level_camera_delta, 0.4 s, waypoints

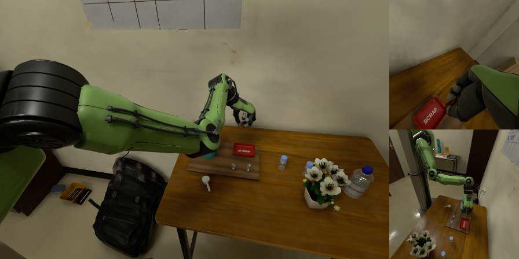R 172 547 710, -1 100 -1, 100 1 6, 9, tips 15 34 124, 23 57 125, 6 59 125, -10 43 56. Base. Camera 729, -4 62 78, 100 6 0

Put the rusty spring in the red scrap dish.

R528586492504497503491t500508498i499496499m500495498r500500500 B500500500
